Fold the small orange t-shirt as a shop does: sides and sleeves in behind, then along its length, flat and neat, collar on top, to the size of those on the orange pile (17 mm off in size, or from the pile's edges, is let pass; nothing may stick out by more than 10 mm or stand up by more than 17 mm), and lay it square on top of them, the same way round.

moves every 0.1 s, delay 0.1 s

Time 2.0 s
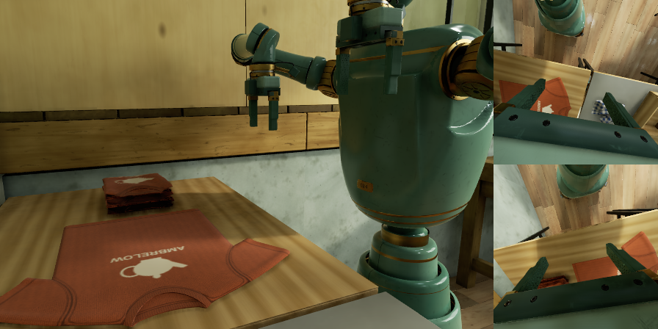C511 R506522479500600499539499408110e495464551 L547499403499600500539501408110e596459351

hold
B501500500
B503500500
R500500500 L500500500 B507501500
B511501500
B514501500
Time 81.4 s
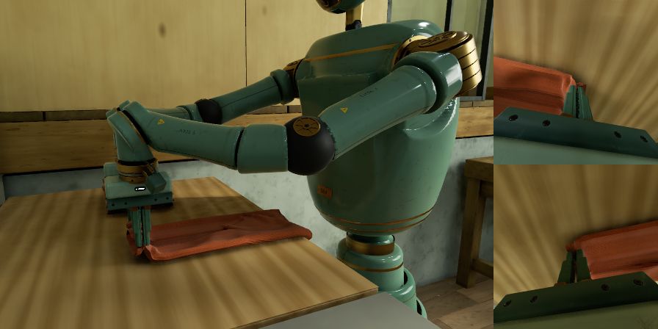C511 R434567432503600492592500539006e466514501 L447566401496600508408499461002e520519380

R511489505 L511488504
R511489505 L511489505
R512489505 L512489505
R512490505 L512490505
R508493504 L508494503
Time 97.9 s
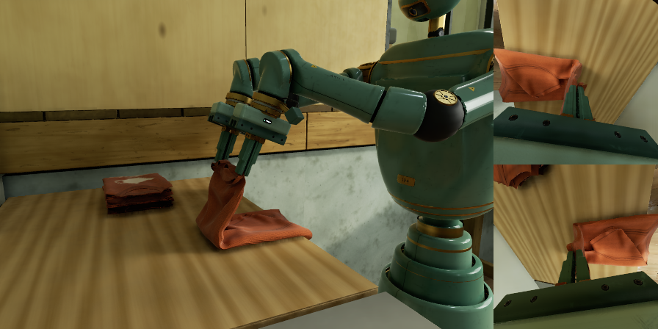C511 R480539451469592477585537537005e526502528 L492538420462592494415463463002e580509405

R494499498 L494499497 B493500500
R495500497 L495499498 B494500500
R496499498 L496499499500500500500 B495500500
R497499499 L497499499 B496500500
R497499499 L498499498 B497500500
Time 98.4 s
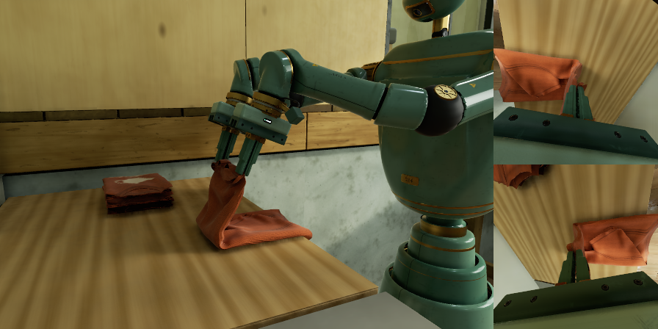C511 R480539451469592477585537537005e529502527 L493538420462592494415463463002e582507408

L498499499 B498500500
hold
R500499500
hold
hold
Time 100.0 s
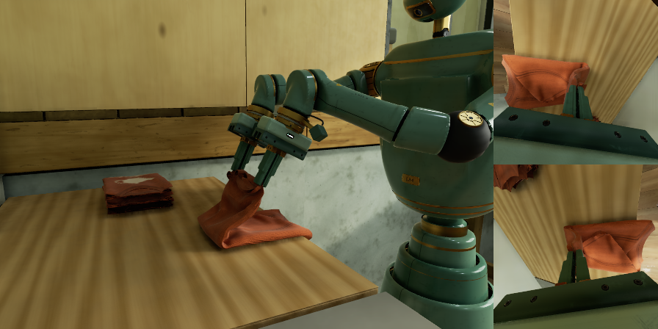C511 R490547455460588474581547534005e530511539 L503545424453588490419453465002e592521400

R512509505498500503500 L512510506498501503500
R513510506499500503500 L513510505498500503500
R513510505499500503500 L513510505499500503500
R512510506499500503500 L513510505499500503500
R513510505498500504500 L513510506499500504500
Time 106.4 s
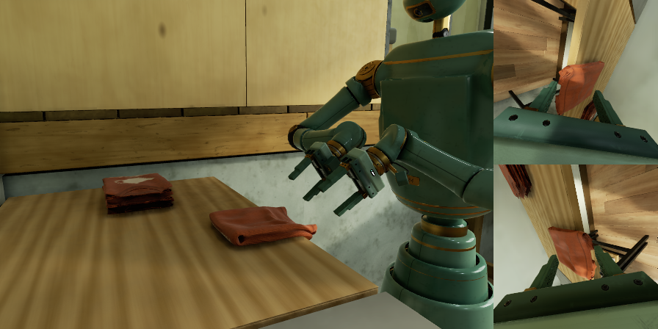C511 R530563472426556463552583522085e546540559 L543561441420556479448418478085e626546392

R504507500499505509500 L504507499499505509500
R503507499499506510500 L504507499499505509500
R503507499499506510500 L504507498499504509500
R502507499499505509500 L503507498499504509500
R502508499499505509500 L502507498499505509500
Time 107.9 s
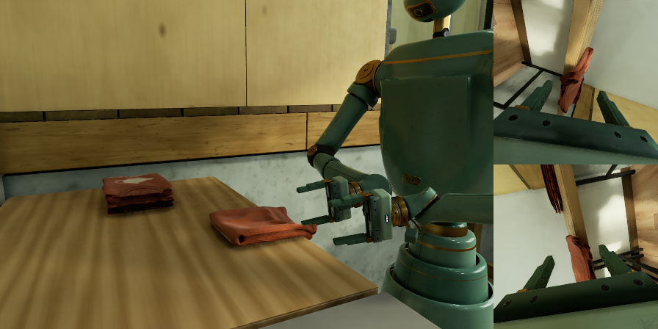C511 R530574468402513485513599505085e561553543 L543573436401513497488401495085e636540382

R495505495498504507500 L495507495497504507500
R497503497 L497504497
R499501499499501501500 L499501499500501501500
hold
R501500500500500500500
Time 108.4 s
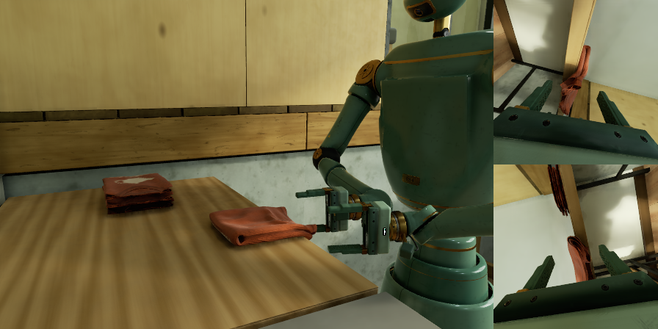C511 R528576467401505490505600502085e563554539 L541575435400505501495400498085e636540382

R500500500 L500500500
R495500500 L496500500
R490500500500499500500 L491500500500499500500
R488500499 L487500500500498500500
R487500499 L487500500
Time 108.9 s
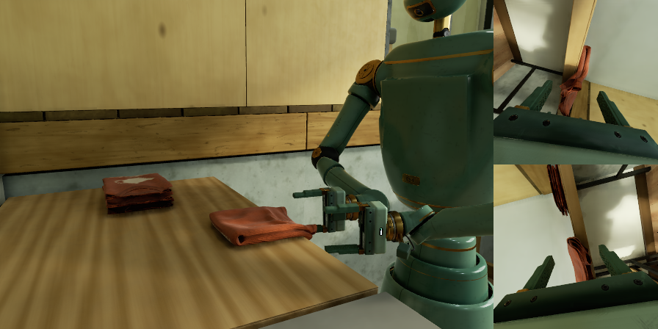C511 R525577466401505489505600502085e561553539 L538575435400505500495400498085e634541383

R487500499500499500500 L488500500499498500500
R488500499 L488500500
R488500499500499500500 L488500500500498500500
R488500499 L488500500
R488500499500499500500e490493499 L488501500500499500500
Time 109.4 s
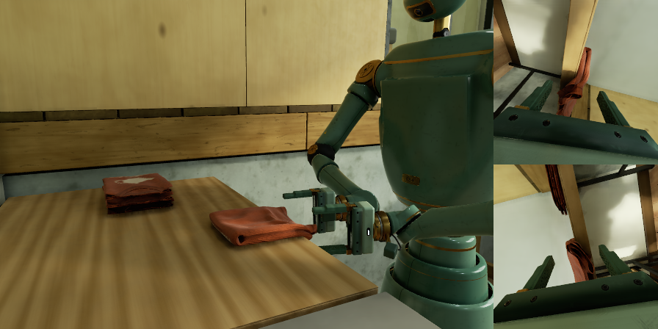C511 R518577466401505488505600502085e558550539 L531575434400505497495400498085e629542386

R488500499 L488500500500498500500
R488501499500499500500 L488500500
R489500499500499500500 L489500500
R493500500 L493500500500499500500
hold
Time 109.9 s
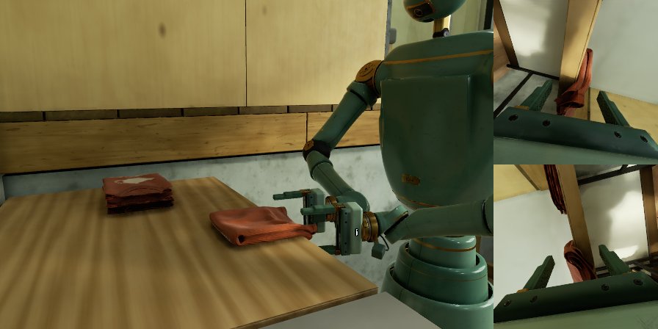C511 R513577465401505486505600502085e554548539 L525576434400505495496400498085e626543389

hold
hold
hold
R500498500500500500496 L501498500500500500496
R501497500 L501497500
R501496500500500500496 L501496500500500500496
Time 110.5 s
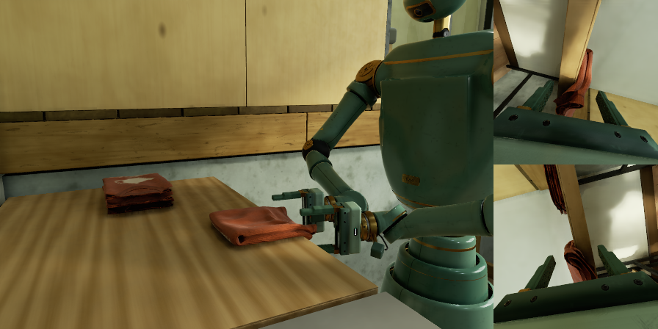C511 R513577465401505486505600502081e554547539 L525575434400505495495400498081e626543389

R501496501 L501496501
R501496501500500500496 L501496501500500500496
R501497501 L501497501
R502497501500500500496 L501496500500500500496e498496498
R502496501 L502496500
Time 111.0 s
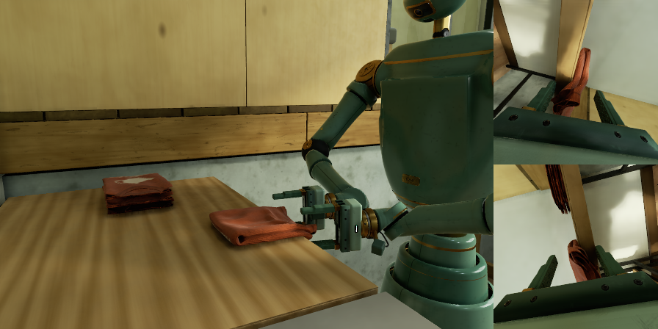C511 R513575466401505486505600502069e554547540 L526574435400505495495400498069e626542388

R502496501500500500496 L502496501500500500496
R502496501 L502497502
R502496500500500500496 L502496501500500500496
R502496500 L502496501
R502496500500500500496 L502497501500500500496
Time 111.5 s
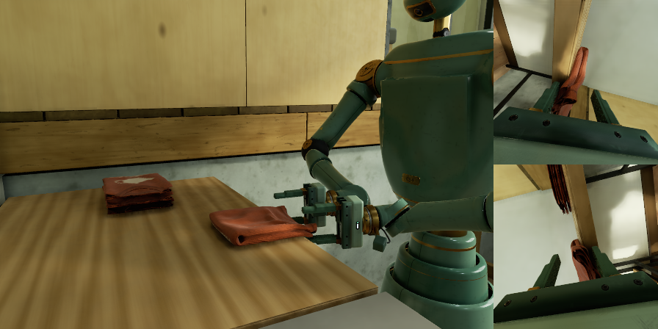C511 R514573466401505486505600502061e554547541 L527572435400505495495400498061e626542387

R501497501 L501497501
R500497501500500500496 L501496500500500500496
R500496500 L500496500
R500496500 L500496500500500500497
R501496500 L500496500
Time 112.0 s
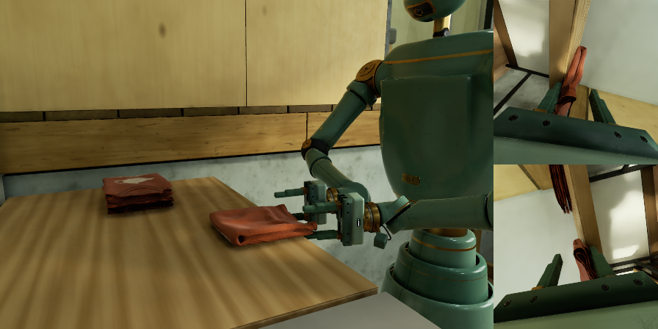C511 R514572466401505486505600502053e553547541 L527570435400505495495400498050e626541387

R500496501 L500496500
R500496501 L500497500
R500498500500500501503 L501498500
hold
R501500500500500500496
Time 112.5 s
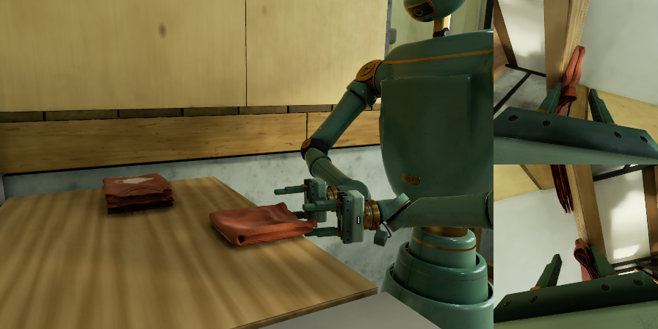C511 R514571466401505486504600502056e553547541 L527569435400505495495400498050e627541386

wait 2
R500499500
L500499500
hold
R500500500500500500503
R500500500500500500496 L500500500499500500496
R500500500500500500496
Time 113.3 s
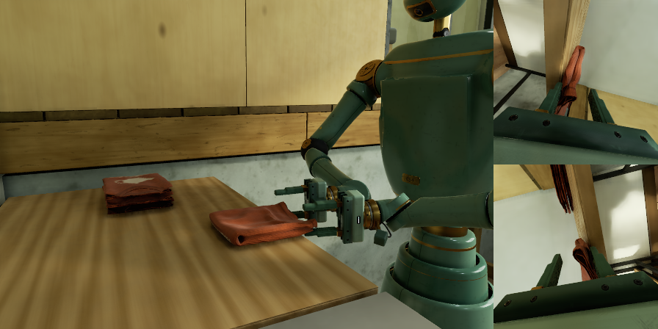C511 R514571466401505486505600502055e553547541 L527569435400505495495400498050e626541386

R499501500 L499501500
R498502499 L498502500
R498502499 L498502499500500500496
R498501499 L498502499500500500496
R499501499500500500496 L498502499500500500496
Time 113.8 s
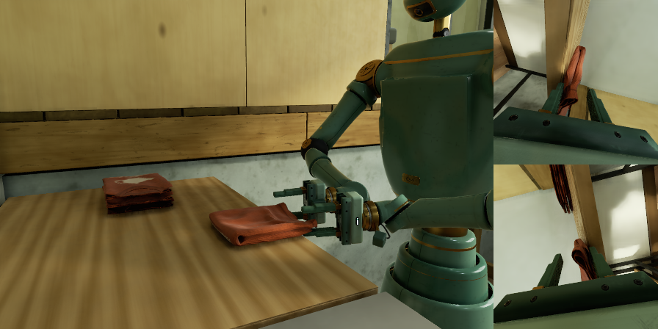C511 R513572466401505486505600502051e553547541 L526570435400505495495400498042e626541387

R499502500 L499501500500500500496
R500502500 L500501500500500500496
R501502500500500500496 L500502500500500500496
R501502500 L500502500500500500496
R500502500500500500496 L501502500500500500496
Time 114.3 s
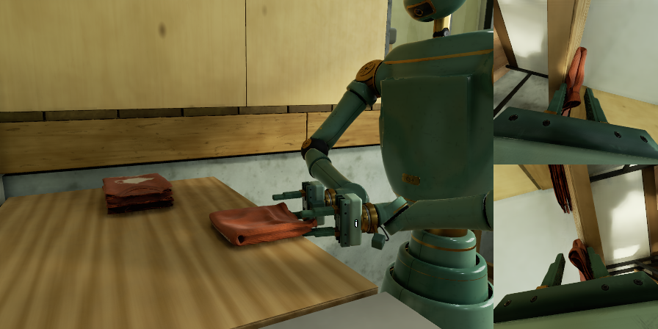C511 R513573465401505486505600502043e553547540 L525571434400505495495400498032e626541387

R500501500 L501502501500500500496
R501501500500500500496 L501502501500500500496
R501502501 L500501500500500500496
R500502501500500500496 L500501500500500500496
R500501500 L500501500500500501496
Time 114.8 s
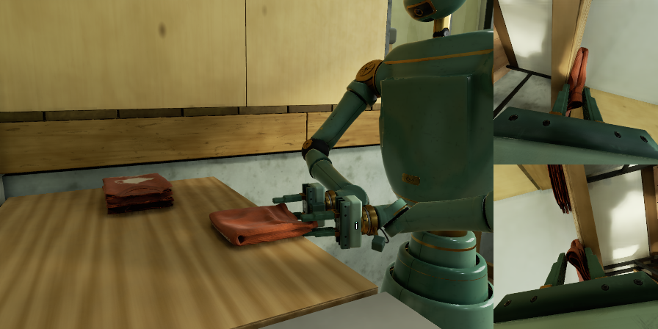C511 R513574466401505486505600502031e554547540 L525572434400505495495400498022e626542388

R500501500500500500496 L501502501501500500496
R500502500 L501502500500500500496
R500502500500500500496e498499498 L500502500500500500496
R501502500e498499498 L500502500500500500496
R500501500500500500496 L500501500500500500496
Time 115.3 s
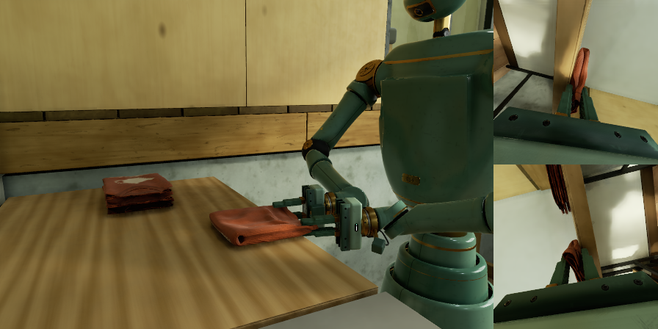C511 R513575465401505486505600502023e553547540 L525573434400505495495400498013e626543388

R500501501 L500501500500500500497
R500501501500500500496 L500501500500500500497
hold
R501500500500500500496 L501499500500500500497
hold
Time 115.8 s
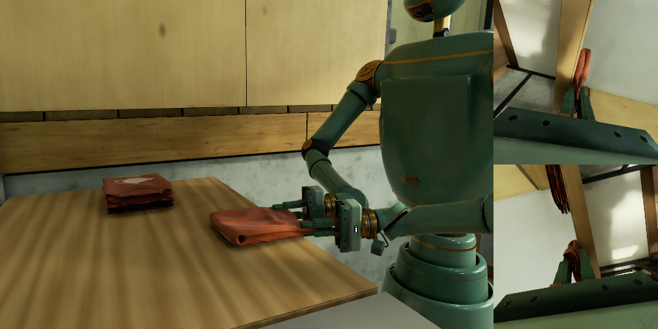C511 R513576466401505486505600502012e553547540 L525574434400505495495400498006e626543388

R501499500500500500497
hold
R500499500500500500497
hold
hold
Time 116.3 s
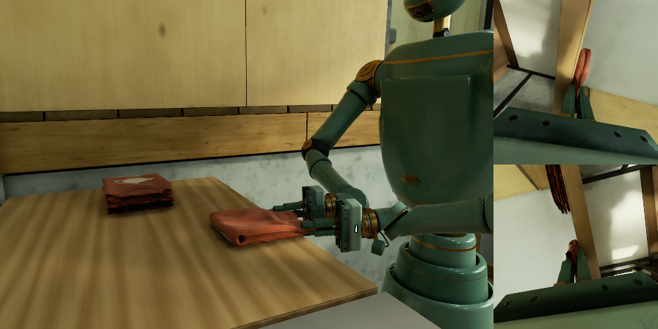C511 R513575465401505486505600502007e553547540 L525574434400505495495400498006e626543388

hold
R500498500 L500498501
R500497500500500499500 L500497501500500499500
R500496501501500498500 L500495500501500498500
R500493500502500495500 L500493499502500495500
R500490500503500492500 L499490500503500492500e496489491
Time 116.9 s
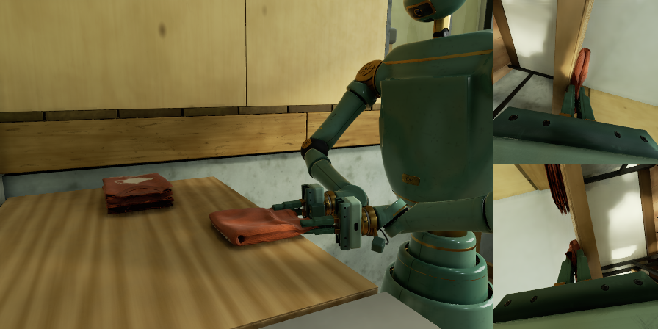C511 R513574465401509486509600504007e552546540 L525572434401509495491400496006e626541387

R499486499504500490500 L499487499504500490500e494486489
R498483499505500490500 L498484499505500489500
R497480499505500490500 L497481499505500489500
R497479499505500490500 L496479499504500489500
R497479499504500490500e492491499 L496479499504500489500
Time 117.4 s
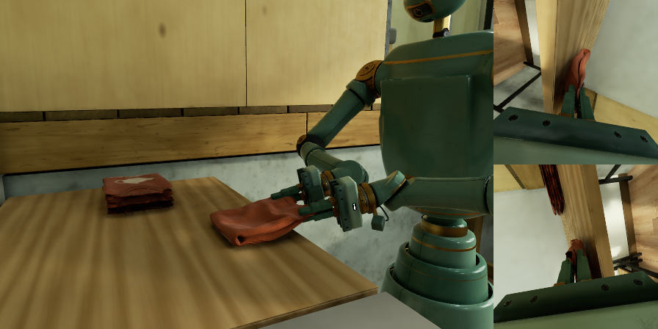C511 R511565465405529488527596512007e549543542 L524564434404528496473404489006e623534381

R496480498504500490500 L496481499505500489500
R495482498505500490500 L496483498505500489500
R495483498505500489500 L495484497505500489500
R495484498505500489500 L494484497505500489500
R494484497505500489500 L493485497504500489500
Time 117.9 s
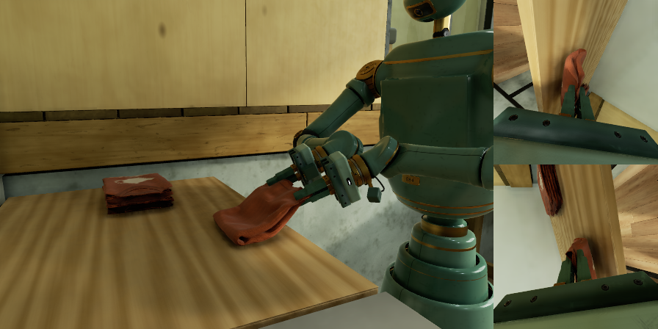C511 R509556464412547491545587519007e546540540 L521554433411546499455413480006e617524378

R493484496505500489500 L493485497504500488500e485475495
R491484496505500489500 L492485497505500488500e485473496
R491484496504500489500 L491485496505500489500
R490485496504501489500 L490485496505500489500
R490486496505501489500 L490486495505500488500
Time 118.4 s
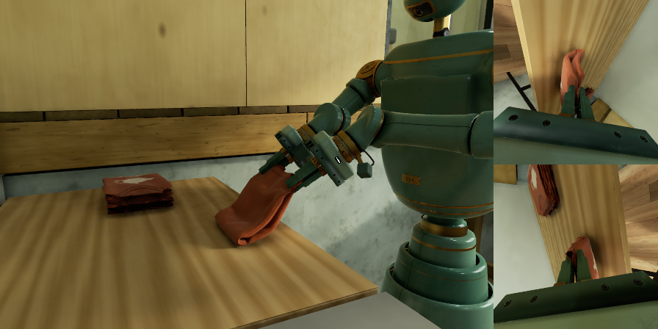C511 R504548462424565495562574526007e545536533 L517547431422562504439425474006e610512376

R490486496505500490500 L490487496504500489500
R494491498503500494500 L494491498503501493500
R498496499
hold
hold
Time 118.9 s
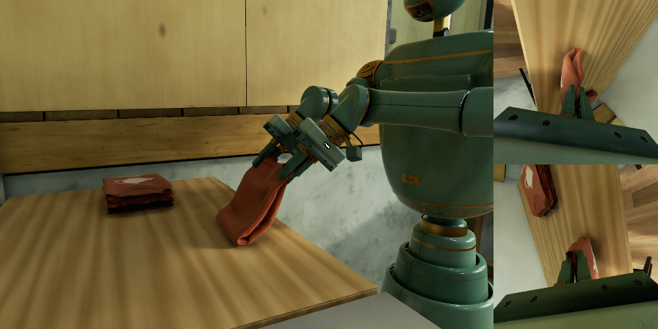C511 R501545460430572499568567529007e544534528 L514543430429570507432433471006e607506377

hold
R500499501
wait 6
R496494498502500495500 L496495498502500495500
R492489496504500491500 L491490496503500491500
R490486495505500489500 L489486496504500489500
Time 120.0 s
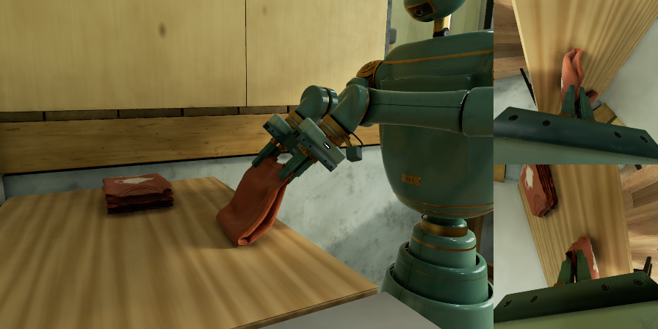C511 R500543460433575500571564530007e544531524 L513542429432572508429436470006e605503377

R490487496505500490500 L491487496505500489500
R492486497504500490500 L492485497505500489500
R493485497504500490500e496481483 L493485497504500489500
R494485498504500489500 L494485498504500489500
R495485498505500489500 L495485498505500489506
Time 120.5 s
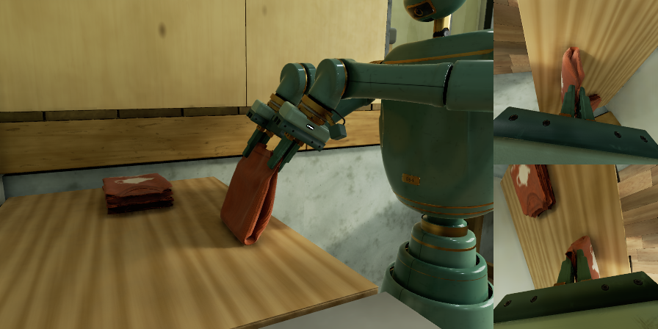C511 R495537458449586507582546535007e542522515 L508535427447583514418454466006e598495381

R497484498505500490500e497475485 L497484498505500490500
R499483499504499490500e493472490 L498484499504500490500
R500483500503500492500e490469497 L499483500503500491500
R500484501503500493500e489469501 L500483501503500493500
R500483501503500494500e491469502 L501483500502499495500
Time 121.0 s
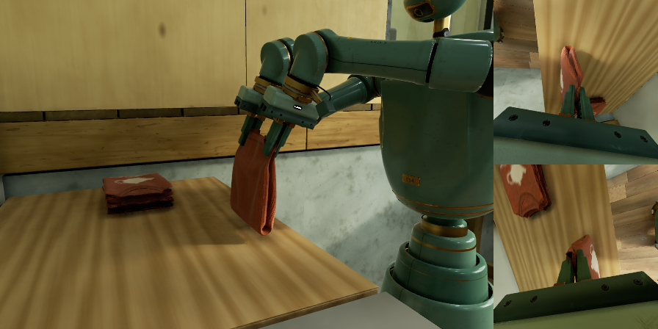C511 R494529457464592513588529538007e539507510 L506527426462590521412471463006e593488386

R501483501502500494500e492471501 L501484500502500495500
R502481501502500495500e494470501 L501482500502500494500
R502482502502500495500e495470500 L502482501503500494500
R503481501502500494500e498469498 L503481502502500494500
R504481501502500494500e500470497 L503481501502500495500
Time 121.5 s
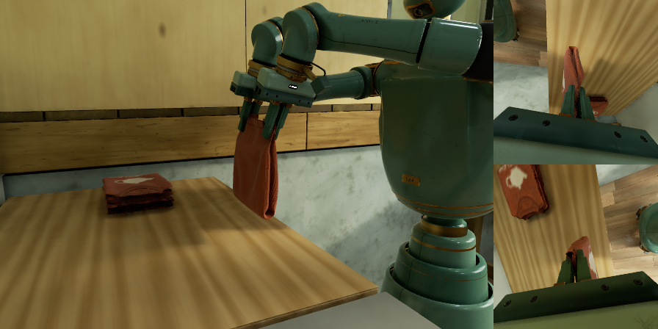C511 R494520458473595517590519539007e536492510 L507518427471592525410482461006e590482390

R505480501502500494500e502471497 L504481502502500495500
R505480503502500494500e503472496 L505480502502500494500
R506480503503500494500e506471496 L506480503502500494500
R506481503502500495500e506475497 L506481503502500495500
R505487502501500497500e504486499 L505488502502500497500
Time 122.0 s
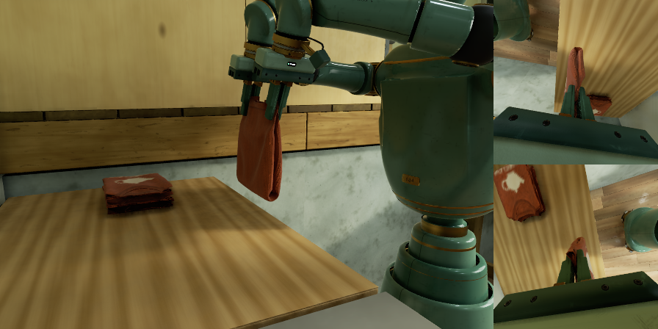C511 R496510459483596521592507539007e538477508 L509508428480594528408492461006e588475394

Re501494498
hold
hold
hold
L501499500
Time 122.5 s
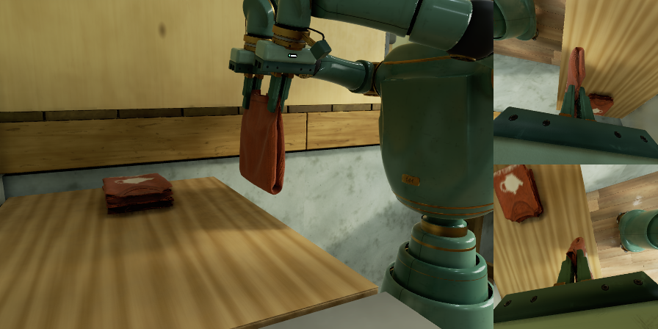C511 R497508459485596522592506539007e538476508 L510506428482594530408495461006e588475395

hold
hold
hold
hold
hold
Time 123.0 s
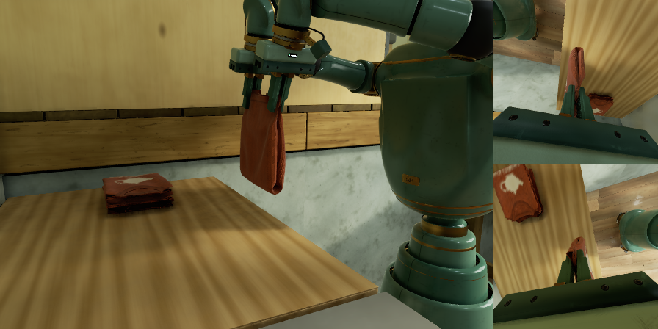C511 R497508459485597521592506539007e538476508 L510506428482594530408494461006e588475395

hold
hold
hold
B501500500
B502499500
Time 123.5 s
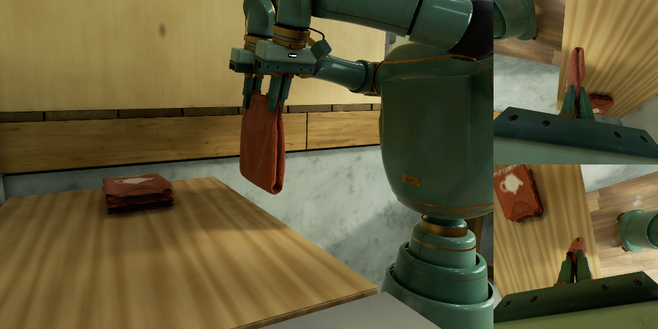C511 R497508459485597521592506539007e538476508 L510506428482594530408494461006e588475395

B504499499
B505499499
B506499499
B507498500
B508498499
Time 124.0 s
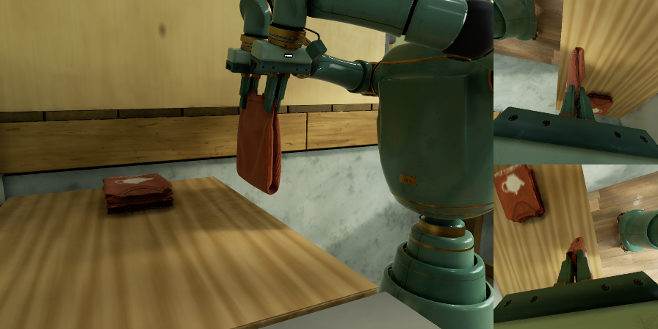C511 R495508459485597521592506539007e535476508 L507506428482594530408494461006e585475394

B510498499
B511498499
B512497499
B512497498
B513496498
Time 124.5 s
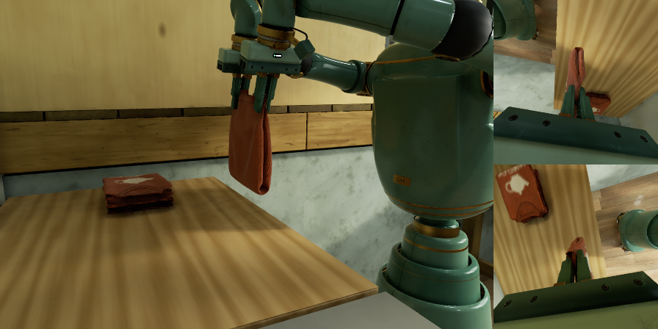C511 R489508458485596522592506539007e529476507 L501506427482594530408494462006e578475393

B515496498
B516496498
B517497498
B517496498
B518496498
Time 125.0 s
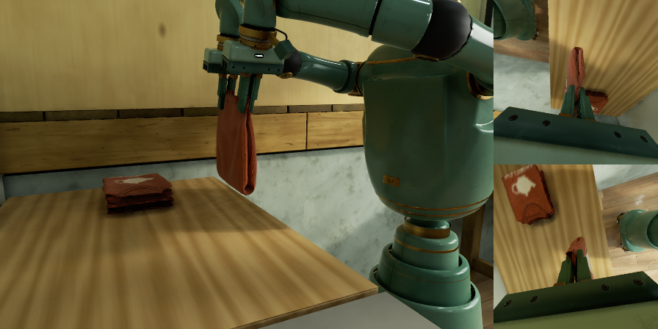C511 R481508458485597522592506538007e521476507 L493506427482594530408494462006e569475392

B519495498
B520495497
B520495497
B520496497
B521495498
